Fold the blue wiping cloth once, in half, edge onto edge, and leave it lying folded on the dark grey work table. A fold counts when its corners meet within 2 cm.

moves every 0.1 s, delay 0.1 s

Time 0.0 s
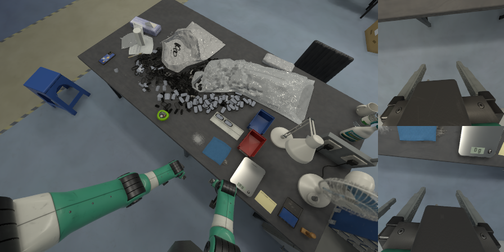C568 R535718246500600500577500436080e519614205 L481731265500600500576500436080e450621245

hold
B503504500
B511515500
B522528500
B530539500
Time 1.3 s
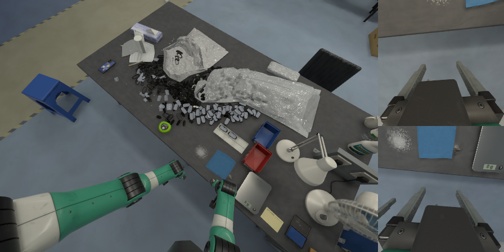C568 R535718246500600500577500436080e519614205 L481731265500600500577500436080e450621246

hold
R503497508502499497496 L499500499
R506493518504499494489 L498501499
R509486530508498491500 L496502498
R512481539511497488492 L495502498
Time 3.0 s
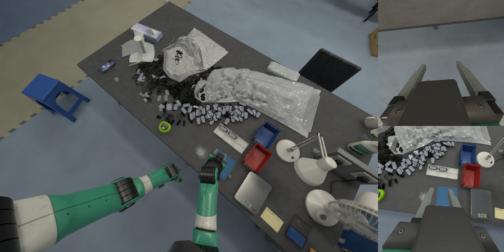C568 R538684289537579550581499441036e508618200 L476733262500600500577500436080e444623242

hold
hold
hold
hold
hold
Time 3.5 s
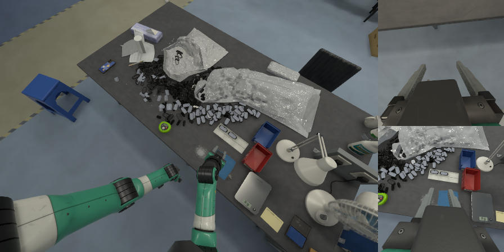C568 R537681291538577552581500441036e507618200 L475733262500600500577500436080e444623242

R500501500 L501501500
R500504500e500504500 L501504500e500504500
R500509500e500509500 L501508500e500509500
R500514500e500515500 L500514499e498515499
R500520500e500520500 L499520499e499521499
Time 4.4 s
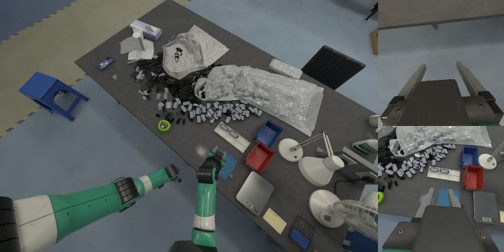C568 R537682291538577552581500441036e507617200 L475734262500600500577500436080e445622242

R500531500e500528501 L500530500e505526503
R500528501e500528500 L500528500e501527501
R500528500e500528500 L500528500e501527501
R500527500e500528499 L501527500e499528499
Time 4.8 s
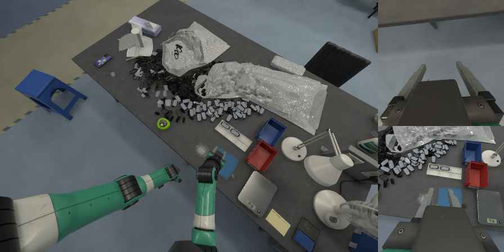C568 R537683291538577552581500441036e507617201 L475735262500600500577500436080e447621244

R500528500e500528500 L500528500e500528500
R500527500e500528499 L500527500e498529499
R500528500e500528500 L500529500e502527501
R500527500e500528500 L501528501e500528500
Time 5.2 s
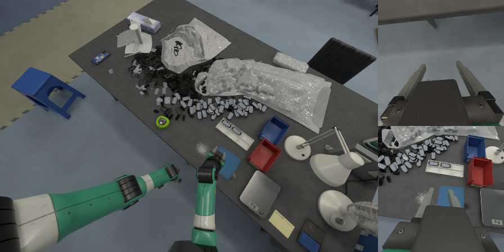C568 R537683291538577552581500441036e507617201 L475735262500600500577500436080e447621244

R500529500e500528500 L500529500e502528502
R500528500e500528500 L500528500e500528500
R500528500e500528500 L499528500e499528499
R500528500e500528500 L500528500e500528500
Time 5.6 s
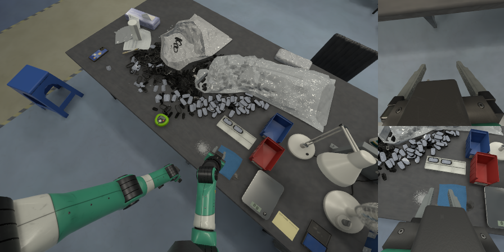C568 R537683291538577552581500441036e507617201 L475735262500600500577500436080e447621244

R500528500e500528500 L500528500e499529499
R500528500e500529500 L500528500e500528500
R500527500e500529499 L501527500e498529498
R500527500e500529499 L500527500e498529499
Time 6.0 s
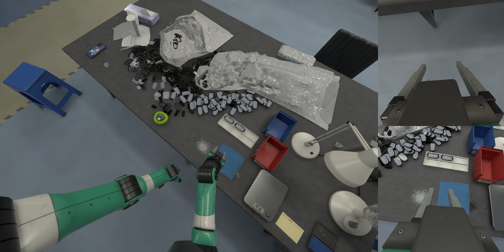C568 R537683291538577552581500441036e507617201 L475735262500600500577500436080e447621244

R500527500e500528499 L500527500e498529499
R500529500e500528500 L500529500e502527501
R500528500e500528500 L500528500e500528500
R500528500e500528500 L500528500e500528500
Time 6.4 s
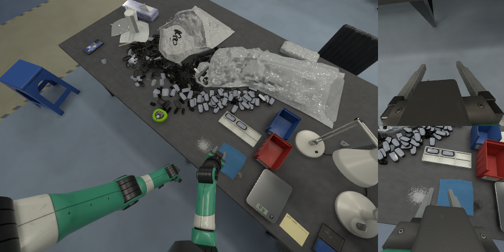C568 R537683291538577552581500441036e507617201 L475735262500600500577500436080e447621244

R500527500e500528500 L500527500e499528499
R500527500e500528500 L500527500e499528499
R500527500e500528500 L500527500e499528500
R500526500e500528499 L500526500e496529498
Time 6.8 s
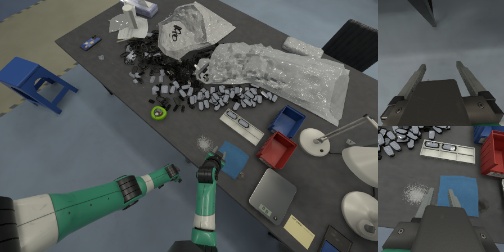C568 R537683291538577552581500441036e507617201 L475735262500600500577500436080e447621243

R500523500e500529498 L500523500e490531494
R500518500e500525498 L500518500e489527493
R500512500e500517499 L500512500e492519495
hold
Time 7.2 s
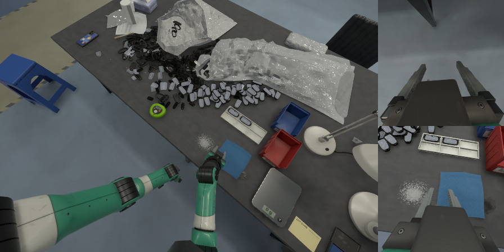C568 R537681291538577552581500441036e507617200 L475733262500600500577500436080e445622242

hold
hold
hold
R503511504
R506520507
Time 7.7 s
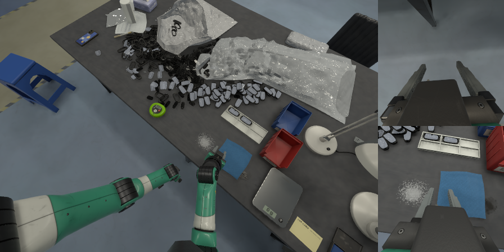C568 R537681291538577552581500441036e507618200 L475733262500600500577500436080e444623242

R507526508
R505525506
R503520504
R501516502
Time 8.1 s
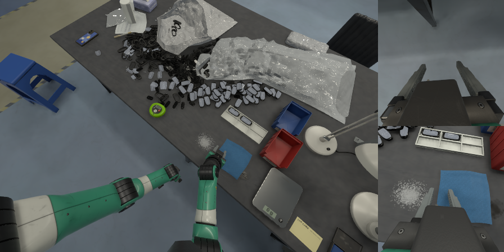C568 R539688293538577552581500441036e508615206 L475733262500600500577500436080e444623242

R501511501
R500508500
hold
hold
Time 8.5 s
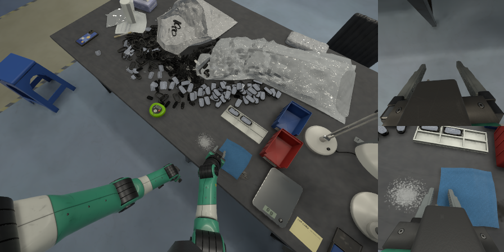C568 R540692294538576552581500441036e509612210 L475733262500600500577500436080e444623242

hold
hold
R501501498500500500493
R502500497500500500485
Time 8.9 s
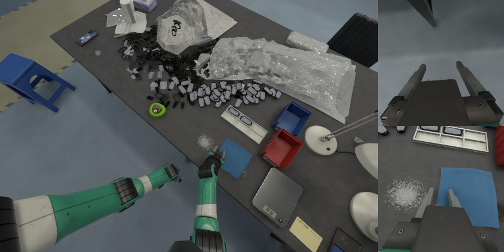C568 R540692294538576552581500441036e509612211 L475733262500600500577500436080e444623242

R504500496
R505501496500500501481
R505501496
R504501497500500500493
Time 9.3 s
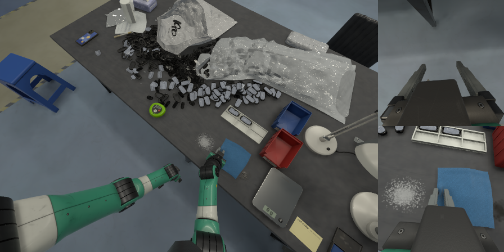C568 R541692293538576552581500441014e509613209 L475733262500600500577500436080e444623242

R505501496
R504501496500500500503
hold
hold
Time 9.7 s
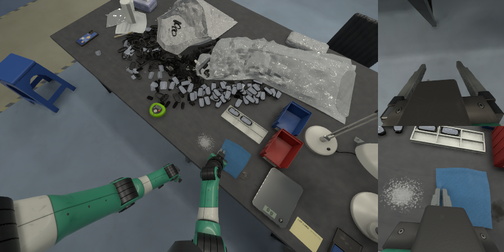C568 R542692292538576552581500441006e510613208 L475733262500600500577500436080e444623242

hold
R501501499500500500495
hold
hold
hold
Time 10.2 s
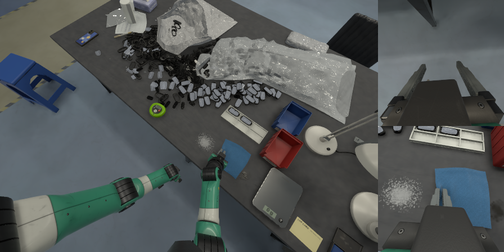C568 R542692292538576552581500441004e510614207 L475733262500600500577500436080e444623242

R500500499
R500497499
R500493499
R501489499
R501486500
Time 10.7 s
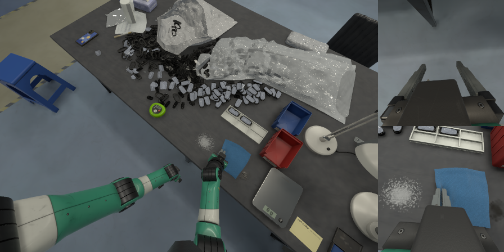C568 R543691291538576552581500441003e510615206 L475733262500600500577500436080e444623242

R501489499
hold
hold
R500500500
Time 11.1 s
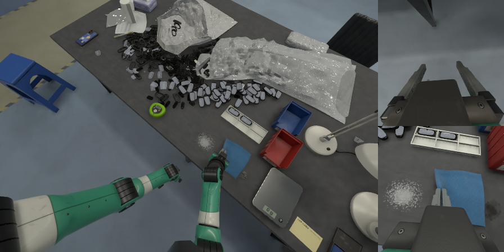C568 R543688291538576552581500441003e510616204 L475733262500600500577500436080e444623242

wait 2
R502494498502500503500
R505489496504500506500
R510484492507500510500
R515482490509500512500
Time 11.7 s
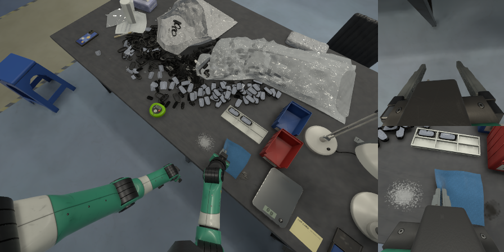C568 R543686291536576553581503441003e510617202 L475733262500600500577500436080e444623242

R519482486511500514500
R522484484511500514500
R524489481512500515500
R526494480512500515500
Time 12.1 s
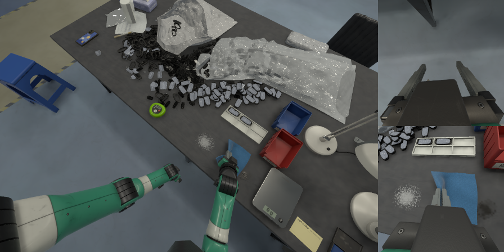C568 R549681287525575561579520443003e513621193 L475733262500600500577500436080e444623242

R527498480512500516500
R527501480513500517500
R525506481513500518500
R524511482513501517500
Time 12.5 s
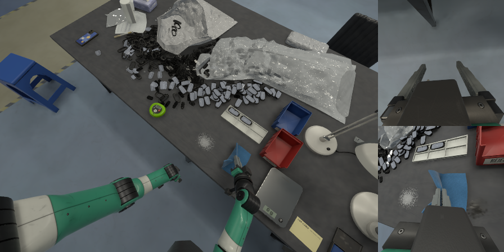C568 R557680281512570570574541447003e517622187 L475733262500600500577500436080e444623242

R519515486512501515500
R514518490510501512500
R508517495507500508500
R504515497504500505500
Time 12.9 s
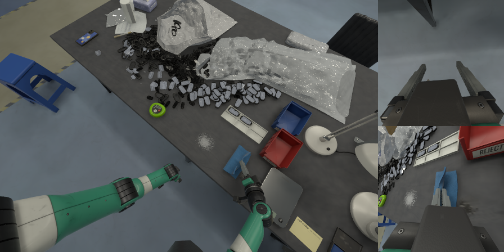C568 R563684276501561579565560453003e525620187 L475733262500600500577500436080e444623242

R502510499
hold
hold
hold
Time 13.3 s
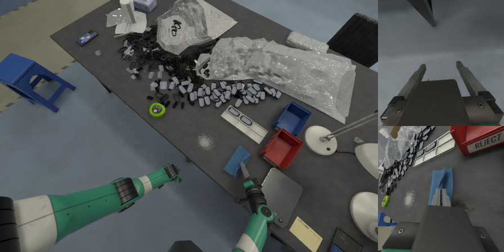C568 R565688275498558581562564455003e529618190 L475733262500600500577500436080e444623242

hold
R500500500500500500515
hold
hold
hold
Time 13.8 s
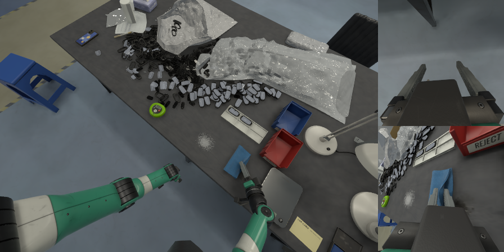C568 R565688275498559581562564455018e529617190 L475733262500600500577500436080e444623242

R500499500500500501512
R501497499
R504494496
R510492490
